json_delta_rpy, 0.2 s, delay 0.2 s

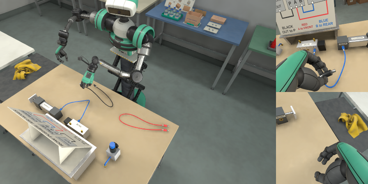R 428 -325 205, -2 43 -90, 63 -70 -34, 25, tips 15 27 124, 24 67 125, 6 67 125, -10 40 66, -22 40 59. L 515 13 195, 10 -35 -93, -89 -44 8, 8, tips 14 -35 125, 25 -58 125, 7 -58 125, -10 -43 56, -22 -42 50. Base. Camera 1041 876 1184, -55 -38 -74, -60 80 4

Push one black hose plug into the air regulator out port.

{"left": {"grip": 0.00}, "base": {"forward": 29.3, "left": 9.5, "turn_left": -1.3}}
